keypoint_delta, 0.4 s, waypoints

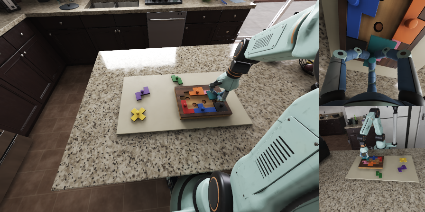R 315 470 368, 0 100 0, 15 0 99, 12, tips 0 -14 132, 13 7 132, -12 7 131. Base. Camera 554, 0 84 54, 100 0 0

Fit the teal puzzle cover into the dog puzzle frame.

R500511500502500511500500487t500507496i489493492m510495494 B500500500
